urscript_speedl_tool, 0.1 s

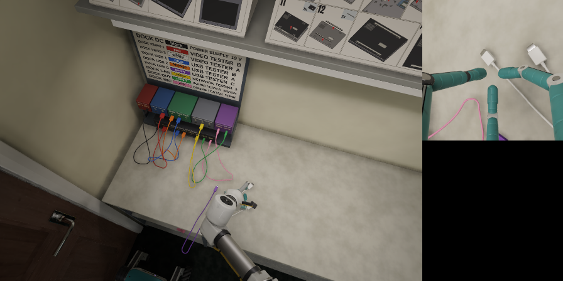R 148 1028 289, 38 82 43, -53 57 -62, 20, tips 0 -16 199, 14 8 199, -14 8 200. Base. Camera 1097, 1 88 47, 100 -1 0

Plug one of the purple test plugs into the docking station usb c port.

speedl(in_tool([0.008, -0.050, 0.123, 0.00, 0.08, 0.12]), a=5)
rq_move(219)
set_thumb([0.000, 0.000, 0.000])
set_index([0.000, 0.000, 0.000])
set_middle([0.000, 0.000, 0.000])
set_base([0.000, 0.000, 0.00])
